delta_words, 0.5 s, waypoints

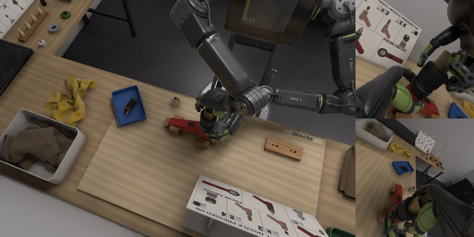R 79 756 366, 0 100 0, -74 0 67, 67, tips 15 6 124, 24 88 125, 7 88 125, -10 40 66, -22 39 59. L 82 835 360, -94 34 7, 7 0 100, 53, tips 16 -14 125, 24 -81 126, 6 -82 125, -10 -43 56, -22 -42 51. Camera 962, -4 91 42, 100 4 0

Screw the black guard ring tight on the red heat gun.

R left 5 ccw 62t500500500i500500500m500500500r500500500l500500500 L right 0 tipaway 0 close 15t500480497i500510499m500510499r500500500l501500501
